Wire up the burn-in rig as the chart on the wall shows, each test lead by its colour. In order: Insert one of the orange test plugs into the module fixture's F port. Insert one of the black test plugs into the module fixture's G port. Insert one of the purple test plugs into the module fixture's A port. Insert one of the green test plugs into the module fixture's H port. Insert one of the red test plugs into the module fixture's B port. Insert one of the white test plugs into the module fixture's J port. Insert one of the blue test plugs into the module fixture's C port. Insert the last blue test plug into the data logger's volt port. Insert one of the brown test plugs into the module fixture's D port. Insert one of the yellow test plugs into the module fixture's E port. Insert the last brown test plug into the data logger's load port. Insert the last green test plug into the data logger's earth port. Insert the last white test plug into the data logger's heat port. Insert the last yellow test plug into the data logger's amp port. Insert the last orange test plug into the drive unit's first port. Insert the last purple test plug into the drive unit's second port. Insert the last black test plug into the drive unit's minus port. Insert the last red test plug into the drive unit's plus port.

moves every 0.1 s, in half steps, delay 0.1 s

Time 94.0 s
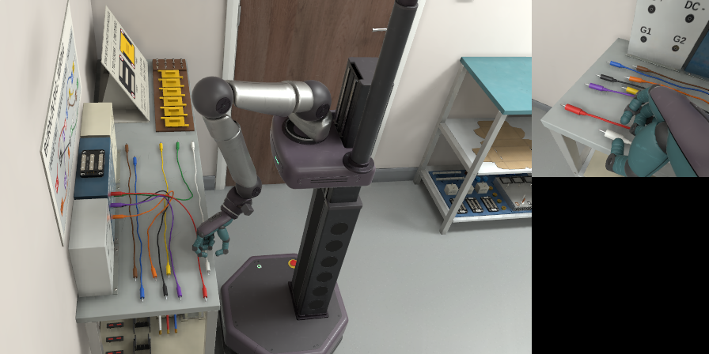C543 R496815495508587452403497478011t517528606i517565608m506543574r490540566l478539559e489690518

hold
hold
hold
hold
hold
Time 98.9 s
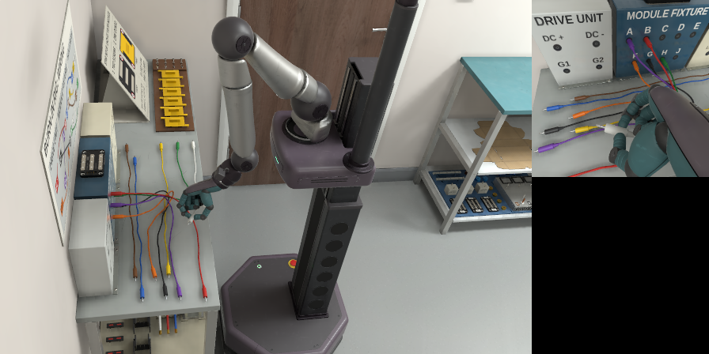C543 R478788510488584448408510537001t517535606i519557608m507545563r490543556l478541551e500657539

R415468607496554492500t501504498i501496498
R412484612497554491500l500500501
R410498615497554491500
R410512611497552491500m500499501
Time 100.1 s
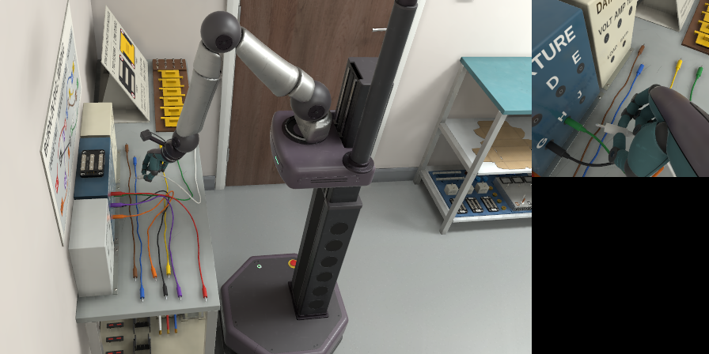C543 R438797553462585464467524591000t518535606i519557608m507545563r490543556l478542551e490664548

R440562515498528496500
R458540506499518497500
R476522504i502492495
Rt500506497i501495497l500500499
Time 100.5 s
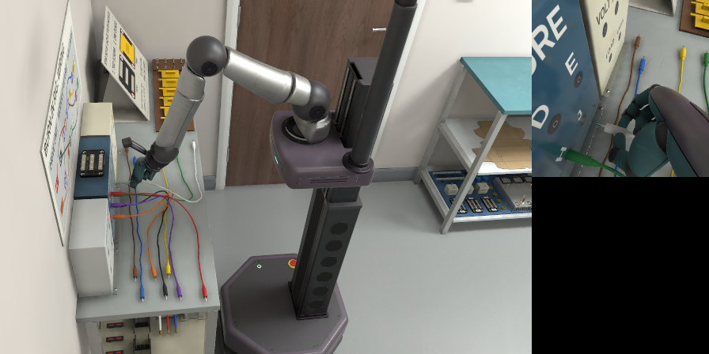C543 R426810558458586471487526596000t518535606i518556608m507545563r490543556l478542551e484677542

Rt500504498i501496498
hold
Rm500499501l500500501
hold
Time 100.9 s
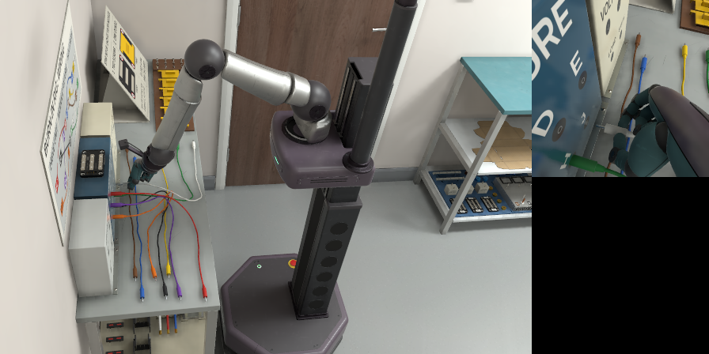C543 R425811558458586472489526596001t517535606i519557608m507545563r490543556l478542550e483678542

R497496501
R493496500500502500500
R488496500
R487496498
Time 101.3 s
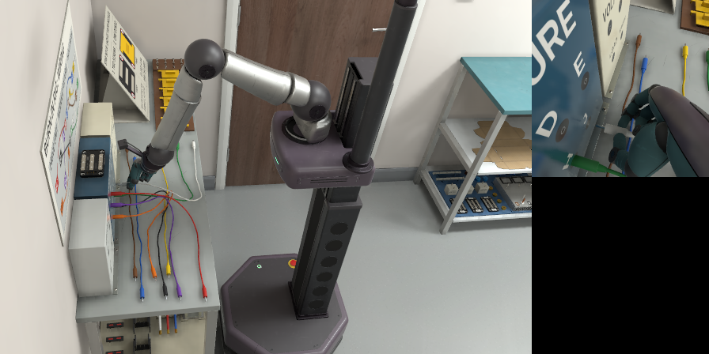C543 R424811558458586472489526596000t517535606i519557608m507544564r490543556l478542551e483678543

R488498500
R491498499
R493500500
R494498498
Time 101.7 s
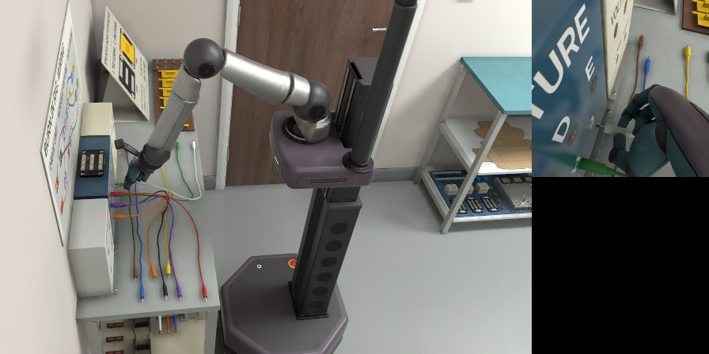C543 R422811558458586472490526596000t517535606i519557608m507544564r490543556l478542551e482679544

hold
R499498502
hold
hold
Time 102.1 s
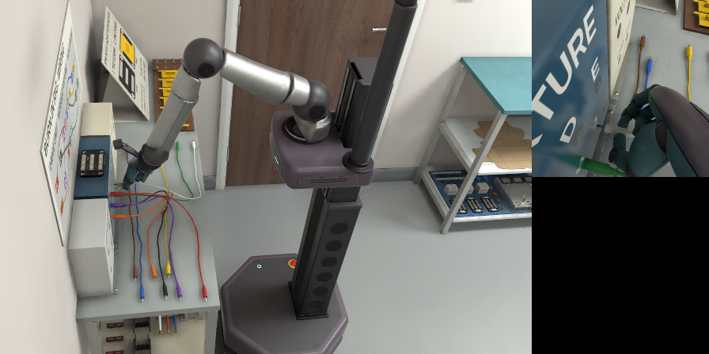C543 R421811558458586472490526596000t517535606i519557608m507544564r490543556l478542551e482679544

hold
R500500500i501495497r500499501
R497500501t501508496i501492496
R496500499t502510495i502491495l501500500
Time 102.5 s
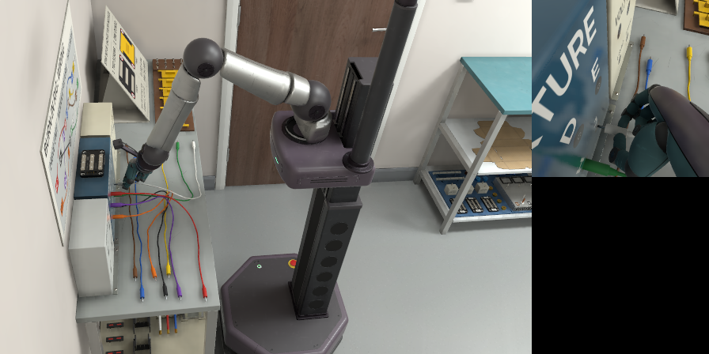C543 R421811558458586472490526596000t517535606i519557608m507544564r490543557l478542551e482679545

R494500501r500501499
R493500500t502512494i502489494m500501499
R491498496t502514493i501487492
R489498495t503516491i501485490
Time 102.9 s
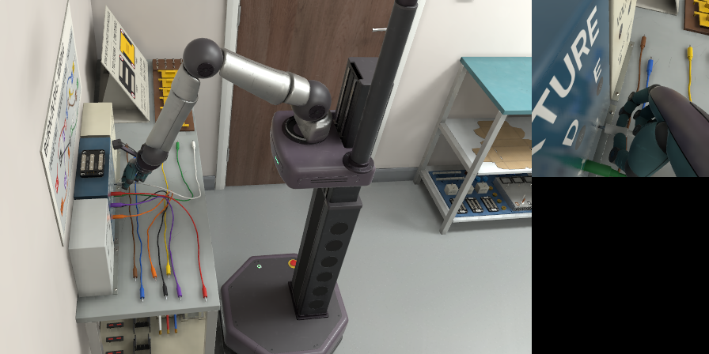C543 R420811558458586473490526596000t517535606i521557608m507545563r490543556l478542551e482679545

R487498494t504518490i501483489
R488498497t505519489i504482488
R488498497t505520488i504481487
R486496496
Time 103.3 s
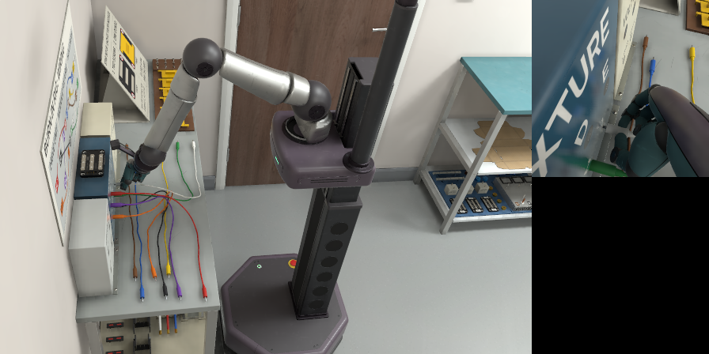C543 R419811557458586473490526596000t516536606i518557608m507545563r490543556l478542551e481680546

R483496496
R482496495
R482496495
R482496495
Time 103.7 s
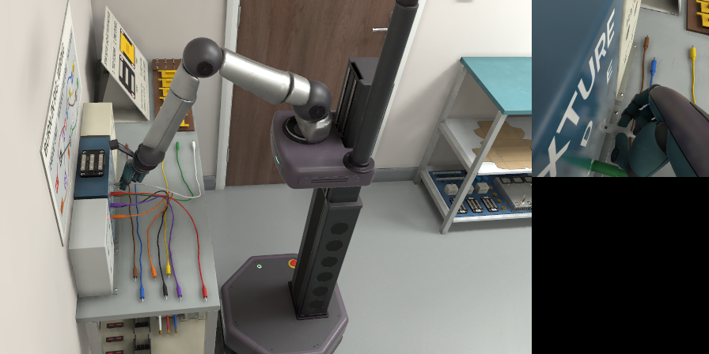C543 R418811557458587473490526596000t515536605i519557608m507545563r490543556l478542551e481680547

hold
hold
hold
R494498498t505515492i503485491
R499498502t502505497i501494497
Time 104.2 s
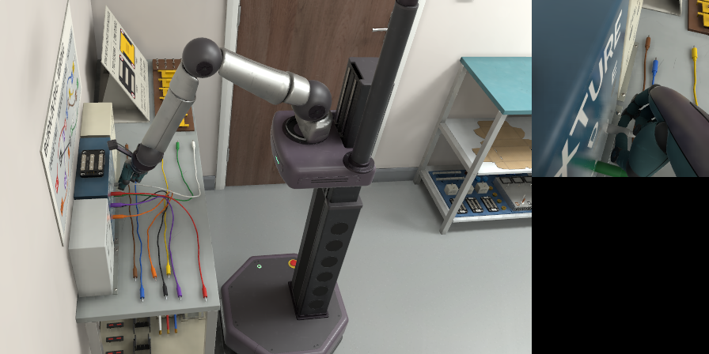C543 R417811557458586473490526596000t515537606i519557608m507545563r490543556l478542551e481680547

R501500503t500499500i500501500
R502500504t500497500i500503500
R505500503t500495500i500505500
R509500504t501492502i499508500m500499505r500498503l500499501
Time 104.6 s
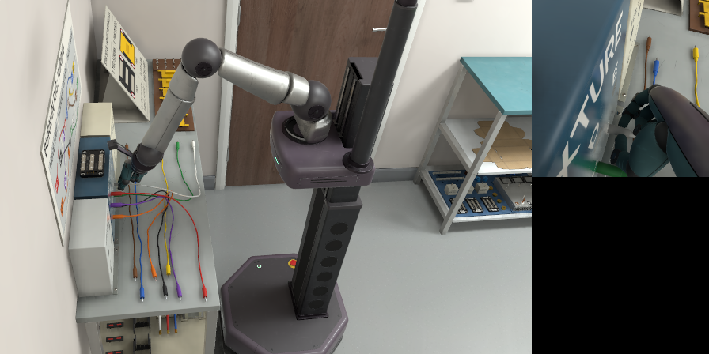C543 R417811557458586472490526596003t515534605i518559608m507545563r490543556l478542551e481680547

R516498505t502494502i499506500m500498507r500499503l500498505
R518498505t502498501i499503500m500498507r500498506l500499504
Rt501501499m500500506r500499503
R511500502m500500504r500500502l501500502
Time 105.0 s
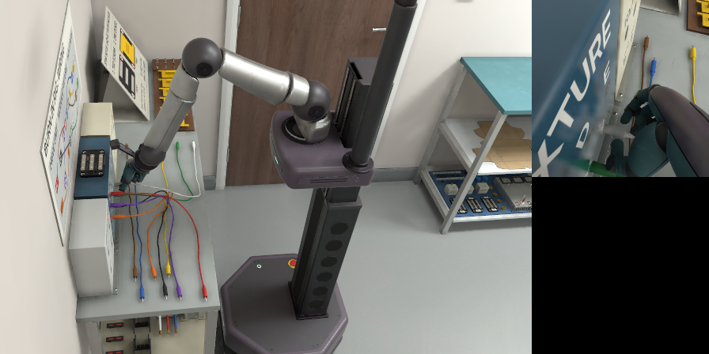C543 R419811557458586473490526596012t517528607i517566608m507543570r490541561l478540555e481680546

Rm500500503r500500502
Rl500500502
Rr500500502l500500502
Rr500500502
R503496502
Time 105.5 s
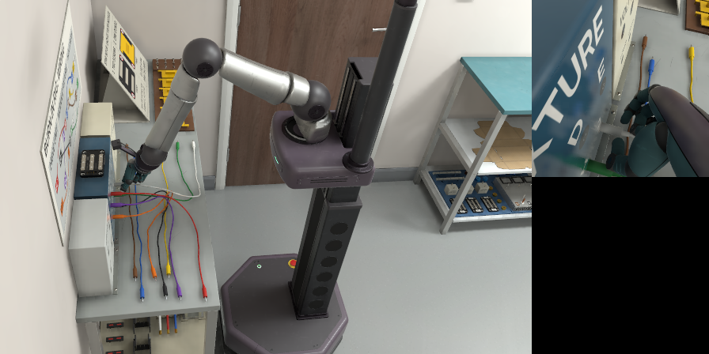C543 R420811557458586472490526596011t517529606i517566608m507543574r490541564l478540558e481679545

R509480504501492503500r500499501l500500501
R519462503501484503500r500499501e524466478
R529436493502472504500l501499501e542444473
R536418478504462505500e553426485
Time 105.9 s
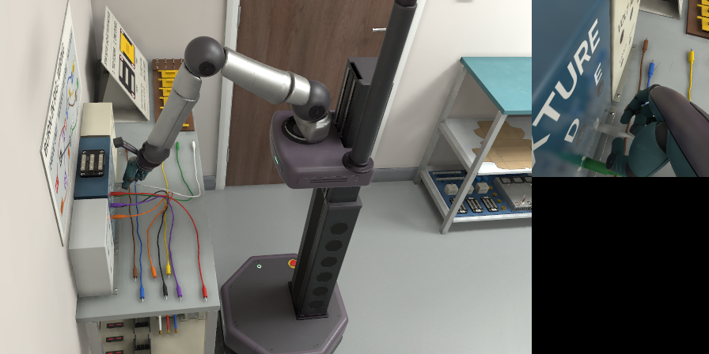C543 R421809558458586471487525596011t517529606i517566608m507543574r490540566l478540559e483677544

R539406456506454506500e560416499
R537402436506450506500e562414507
R536410416506448506500
R535422403506448506500
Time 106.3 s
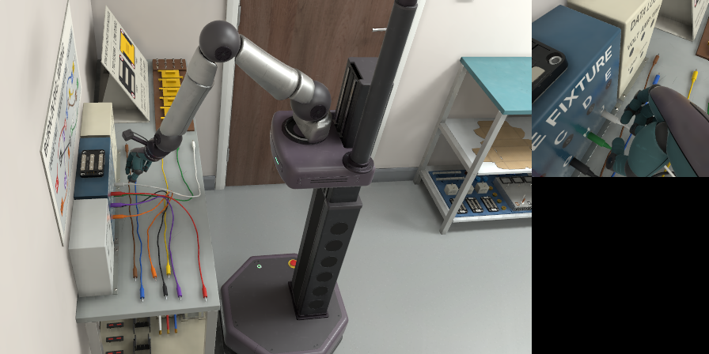C543 R427793550464586464462522590011t517529606i517566608m507543574r490540566l479539560e492665543

R537440393507448507500
R538452384506448509500
R541466376504446508500
R541476372504446508500
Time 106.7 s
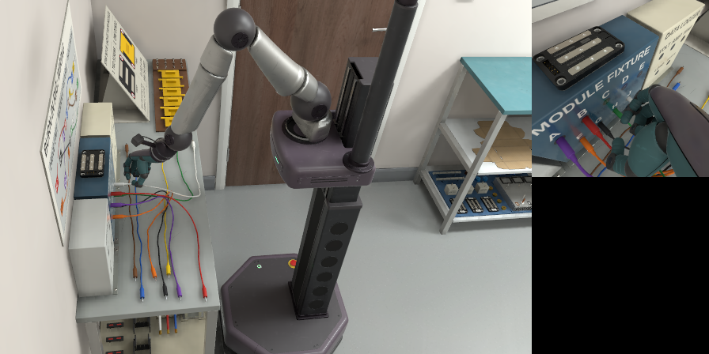C543 R432785535471586459440517578011t517529606i517566608m507543574r490540566l479539560e500656542

R543486368506446506500
R543494365506446506500
R543502365506446506500
R543512368504448508500
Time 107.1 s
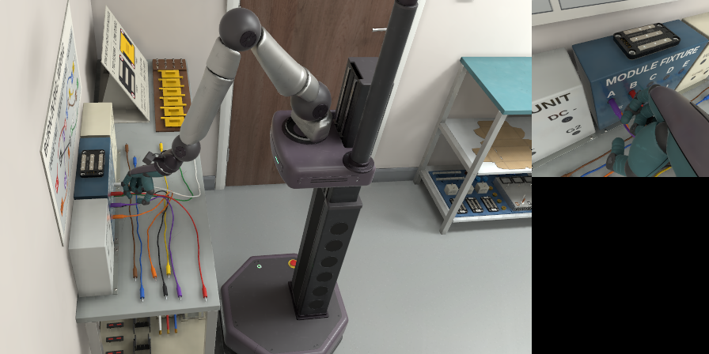C543 R439782512482587454418512555011t517529606i517566608m507543574r490540566l479539560e503654540

R542524374504448508500
R539536379504448508500
R536552387504446508500
R533566395504446508500
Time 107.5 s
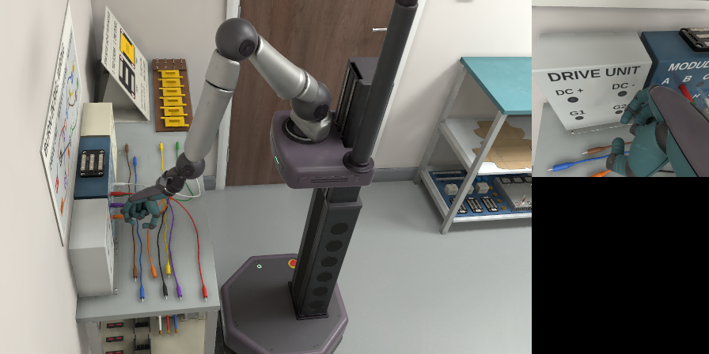C543 R446786491492588453405507530011t517529606i517566608m507543574r490540566l479539560e502658534

R531584405504446508500
R527598415506448506500
R524610427506450506500
R522612438506454506500
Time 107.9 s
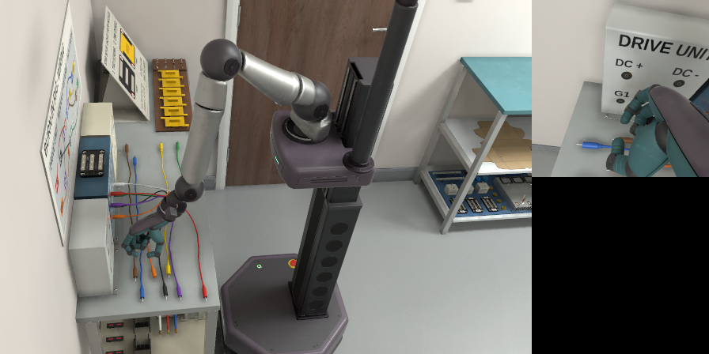C543 R450800476502589455400503501011t517529606i517566608m507543574r490540566l479539560e494670530

R516604453503462507500
R511588472501472506500
R506560487501482503500
hold
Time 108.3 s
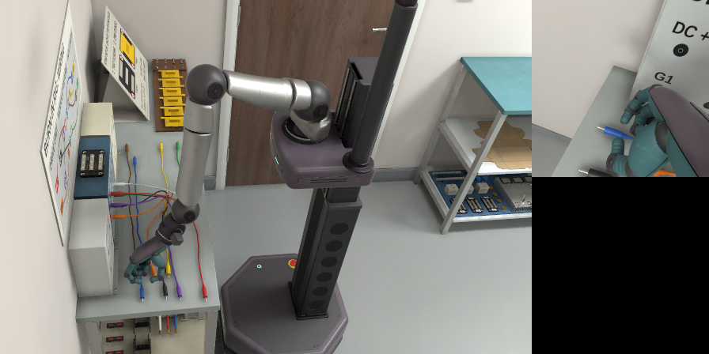C543 R453816468508591458402500481011t517529606i517566608m507543574r490540566l479539560e485686527

hold
hold
R502500501
hold
R500500500t500502500i500499499
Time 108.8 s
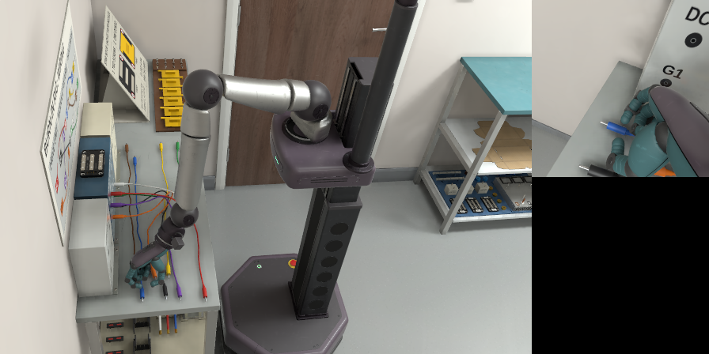C543 R453818468509591459402500478011t517529606i517566608m507543574r490540566l479539560e484690528

R491514499t501504499i501495498m500500499r500500499l500500499
R481528497t500502500i500497500m500500501r500501500l500501500
R481538497t501505498i501495498m500500499r500500499l500500499
R484538499t500500501i500500501m500500501r500500501l500500501
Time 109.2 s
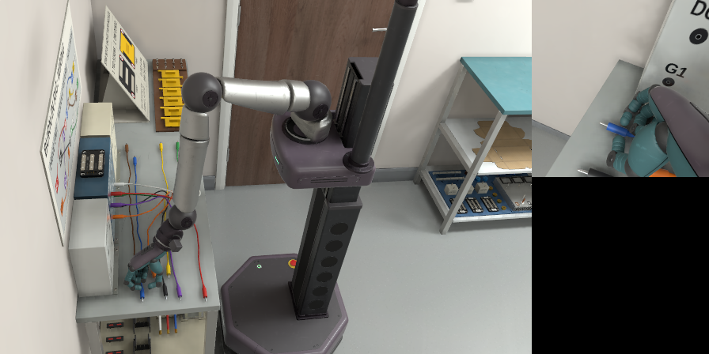C543 R451821467509591459402500479006t517532606i518562607m507543574r490540566l479539559e483692527

R493526500t501503499i501496499m500500499r500500499l500500499
Rt500498501i500502501m500500501r500500501l500500501
Rl500500501
hold
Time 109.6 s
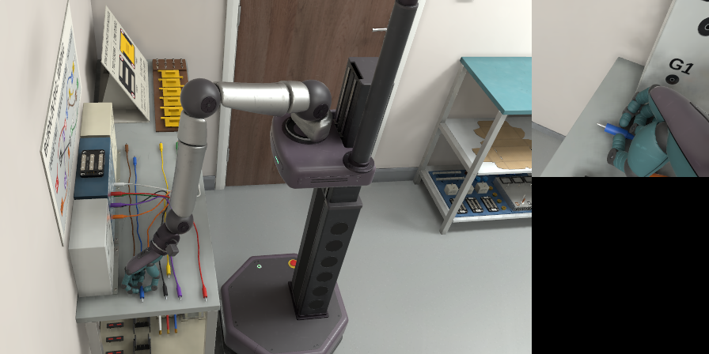C543 R449824467508591459402499479004t518533605i518561607m507543574r490540566l479539559e482696527

hold
hold
Rt500505500i500496500
hold
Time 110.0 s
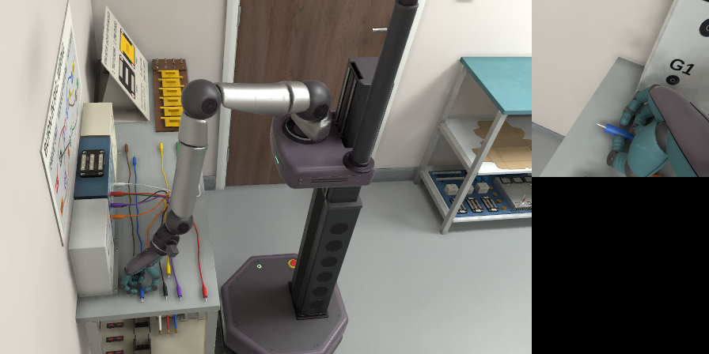C543 R449824467508591460402499479006t518532606i518563607m507543574r490540566l479539560e483696526

Ri500496500
Rt500500501i501495500
Rt500498499i500498499r500500499
Rt501503497i501496497m500500497r500500497l500501498
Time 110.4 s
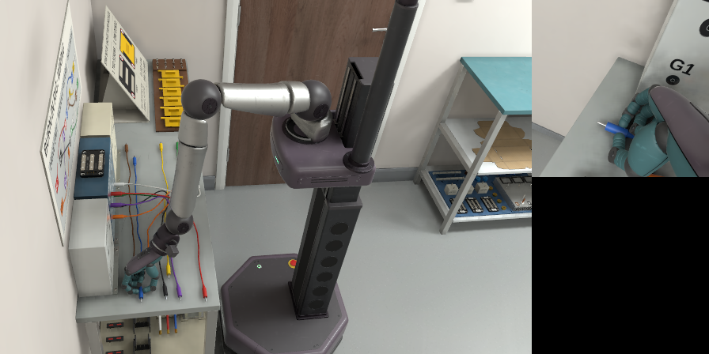C543 R449824467508591460402499479000t518535607i519558608m507543574r490540566l479539560e483696525

Rt501508495i501494496l500500497
Rm500500497r500500497
Rt500508496i501492497m500500497r500500497l500500497
Rm500500497r500500497
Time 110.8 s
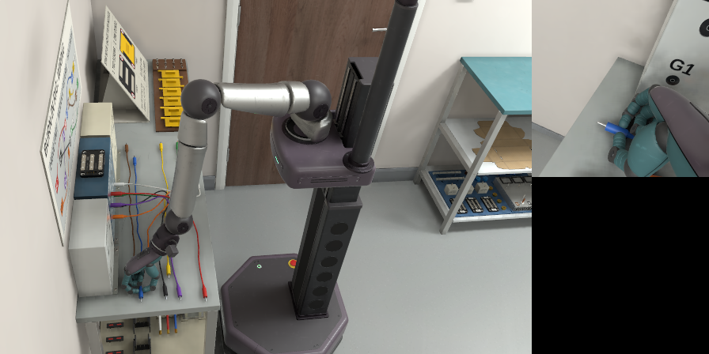C543 R449824467508591460402499479000t518536605i519557607m507543571r491540563l479539557e483696526

Rt500508496m500500497r500500497l500501498
Rt501509496m500500497r499500497l500501498
hold
Rm500500497r500501498l500501498
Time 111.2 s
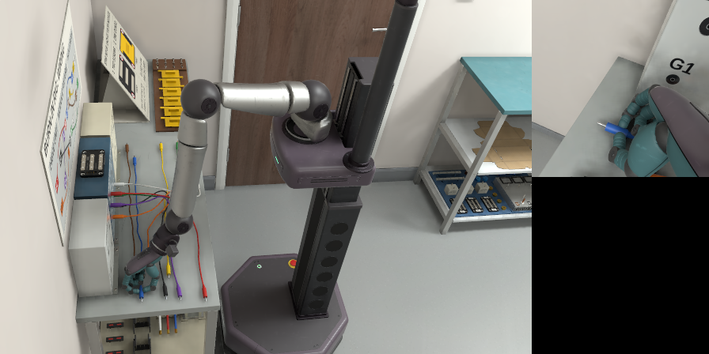C543 R449824467508591460402499479000t518536605i518557607m507543567r490540559l479540553e482697526

hold
R506502502
R507488504497508498500m500501498r499501499l500501500
R506468509496516495500
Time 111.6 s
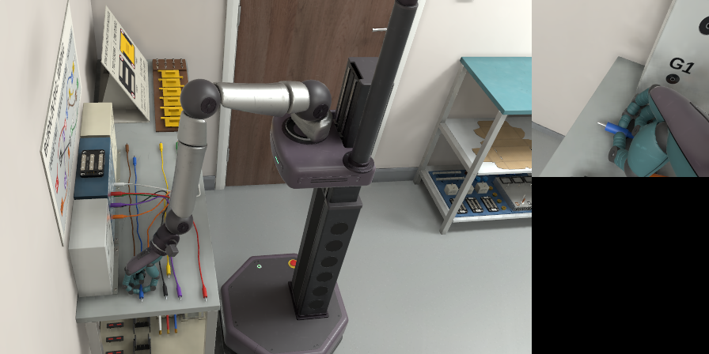C543 R449824467508591460402499479000t518536605i518557607m507543565r491540557l479541551e482697526

R502438518496528495500
R497414529496538492500t500505498i501494497m500501499r500501499l500501499
R496402538496544492500t500503499i501496498
R494400546497548491500t500504498r500502499
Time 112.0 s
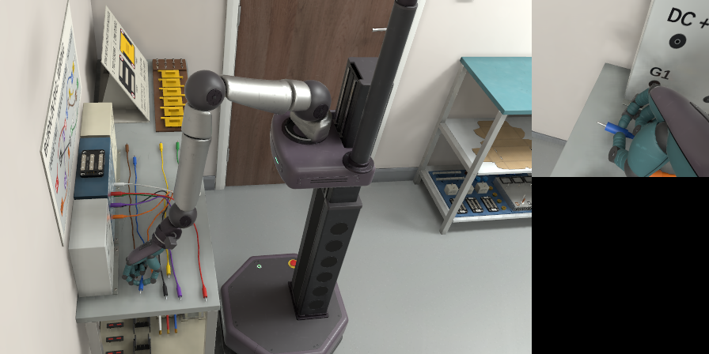C543 R449815470505590456400502494000t518536606i518557608m507545563r490542556l478542551e485689525

R494400553498550492500t500505497i501495497
R492404559497552491500t500506497i501494497
R490414566497552491500t500507497i501493496
R488426573497552491500t501508496i502492495
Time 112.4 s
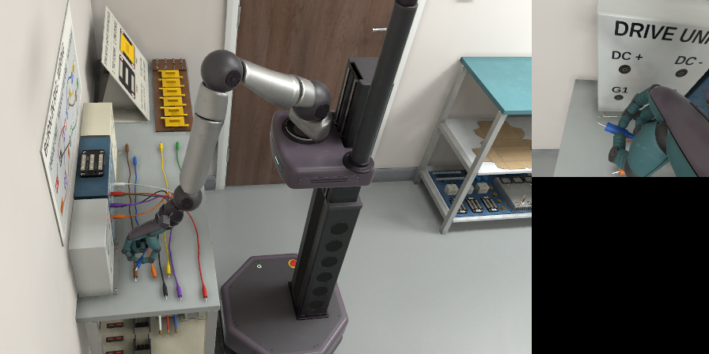C543 R448800478497589455402507520000t518536606i518557608m507545562r490543556l478542550e495673524

R487438582497552491500t501509496
R485450588498552492500i502491495
R485462596498552492500
R483472599498552492500
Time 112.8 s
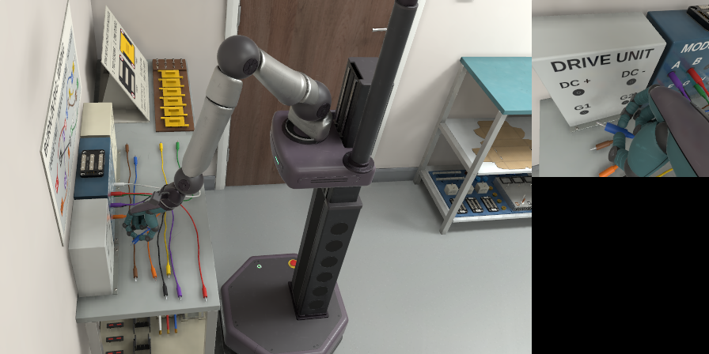C543 R445791490489589455412512547000t518536606i520557608m507545562r490543556l478542550e504663524

R481482605496552492500
R481490609496552492500t500507496i500492495
R480494614497552491500t500507497i500493496
R479496616497552491500t500504498i500496498
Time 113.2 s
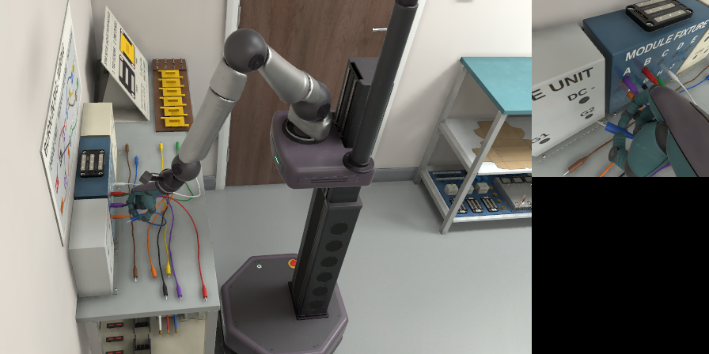C543 R442788504481588457427517566000t518536606i519557608m507545562r490543556l478542550e507659525

R480498614497552491500m500500501l500499501
R481500612497552491500
R481500609498552492500r500500501
R480500604498552492500
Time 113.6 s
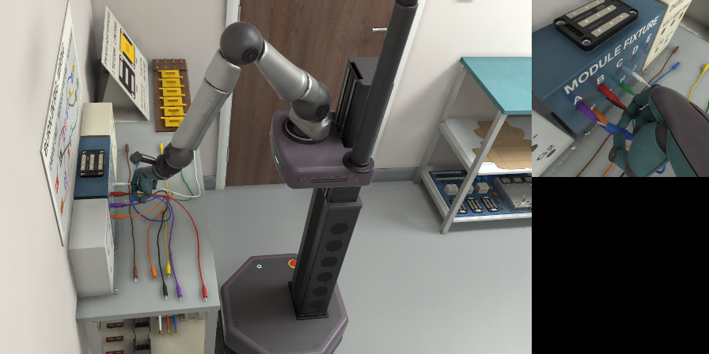C543 R438788524473589462452522585000t518536606i518557608m507545563r490543556l478541551e504658530

R472504597497550491500
R467510583497548491500
R459518559497540493500
R457522536499530494500
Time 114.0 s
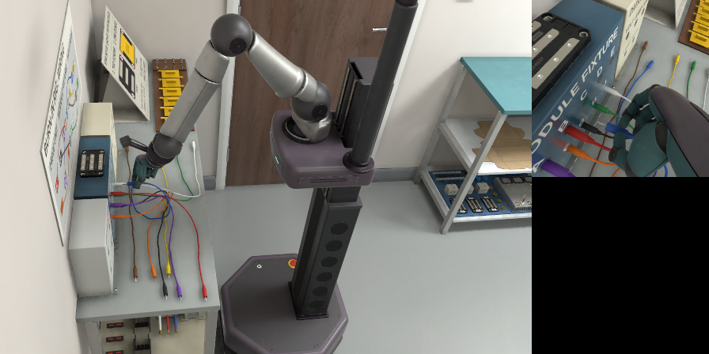C543 R433789539468589469478525594000t518536606i518557608m507545563r490543557l478541551e498659540

R469518518498518496500
R483510508499510497500
hold
hold
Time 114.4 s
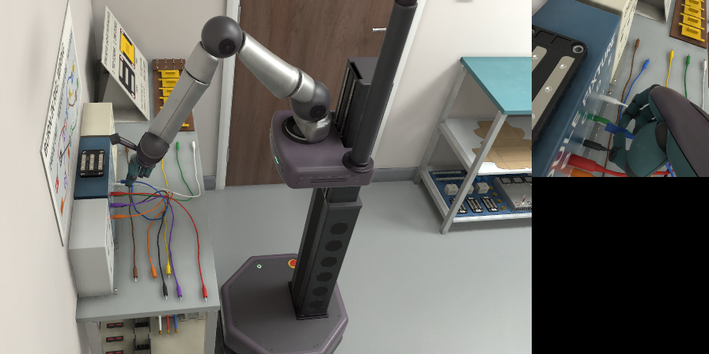C543 R428792542467590472489526596000t518536606i518557608m507545563r490543557l478541551e493663544

hold
hold
hold
hold
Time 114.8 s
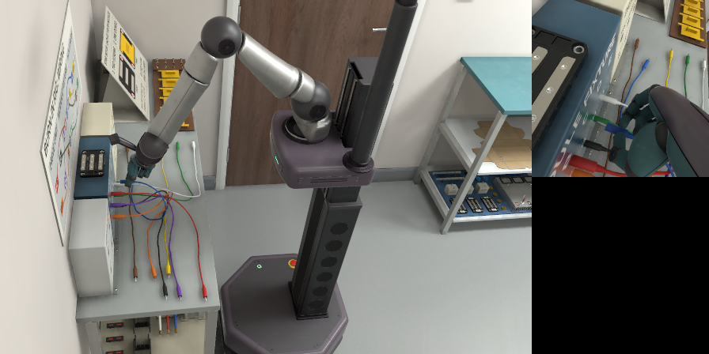C543 R428792542467590472489526596000t518536606i518557608m507545563r490543557l478541551e493663544

R500498500499494502500
R496498499498490503500
R494498498499486504500
R494498498499486504500
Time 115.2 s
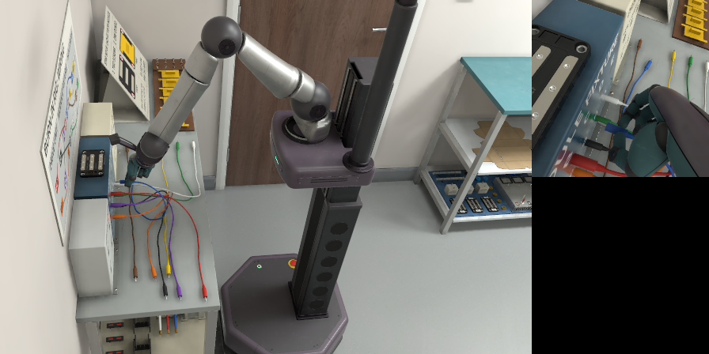C543 R427792541467590471486526596000t518536606i518557608m507545563r490543557l478541551e493663544

R491498499
R491498499499494502500
R490500501
R490500501
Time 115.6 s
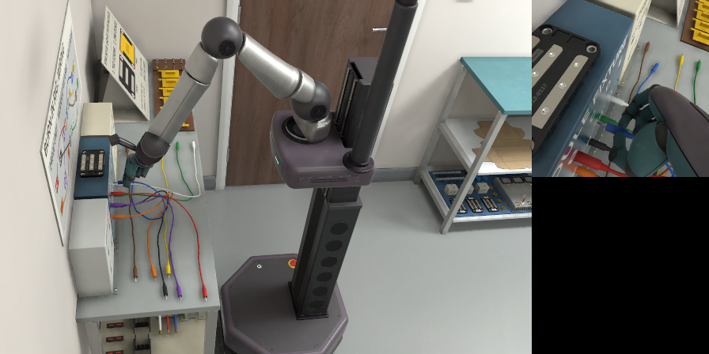C543 R426792541467589469480526595000t518536606i518557608m507545563r490543557l478541551e493663543

R493500500
R494498501
R497498501
hold
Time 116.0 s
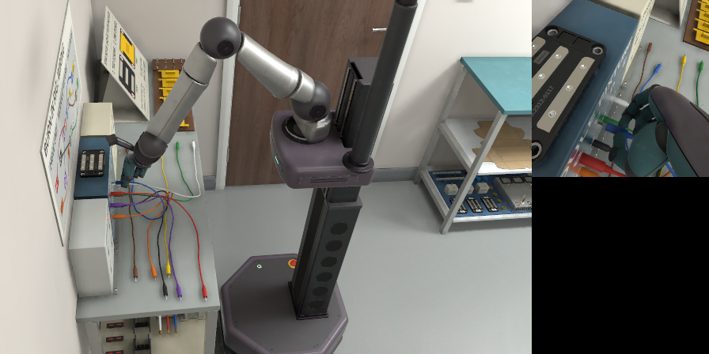C543 R424792540467589469480526595000t518536606i518557608m507545563r490543557l478541551e492664544

hold
R499498502t501504498i501494497
R497498501t501507497i502491495m500500501
R496498499t501509496
R494498501t501510495i502490494m500500499r500500499
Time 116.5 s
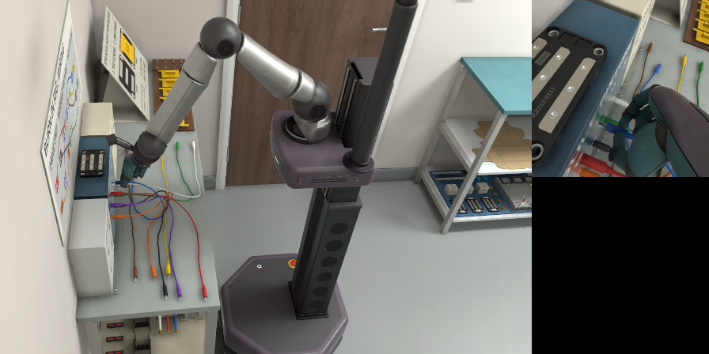C543 R424792540467589469480526595000t518536606i518557608m507545563r490543557l478541551e492664544

R491496499t502512493i502488492
R491496499t502514492i503486491
R489496495t503516491i502484489
R490498493t503518490i501482487
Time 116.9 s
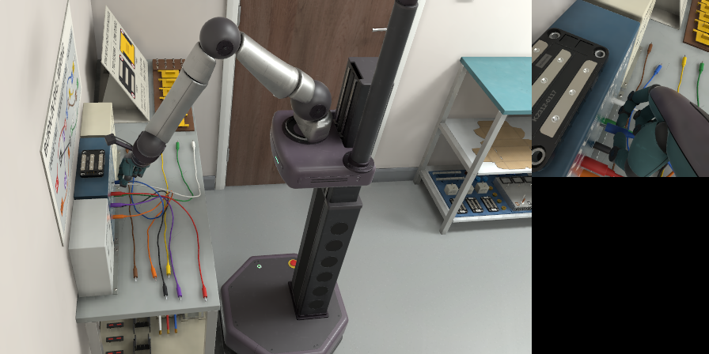C543 R423792541467589469481526595000t517536606i521558608m507545563r490543556l478541551e491664545

R491498496t505519488i504481486
R488496497l500501500
R486496496
R484496495
